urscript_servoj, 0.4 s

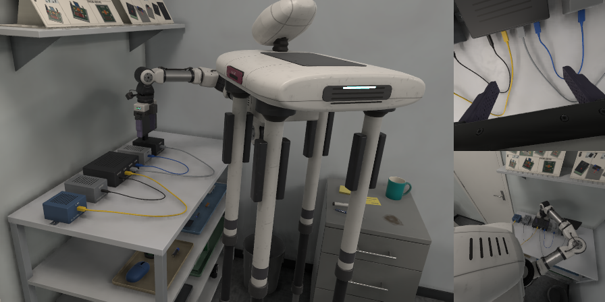R joints -5 111 -82 101 111 -93 51, 495 415 217, 0 1 -100, 84 -55 0, 99. Torso joints 594. Base. Camera -950 537 686, 89 -29 -36, -30 -95 4
servoj([-0.0787, 1.9307, -1.4325, 1.7622, 1.9439, -1.6227, 0.8845])
rq_move(25)
set_torso([0.594])
set_base([0.000, 0.000, 0.0000])

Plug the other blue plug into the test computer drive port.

servoj([-0.0881, 1.9779, -1.3586, 1.7489, 2.0108, -1.6910, 0.9152])
rq_move(1)
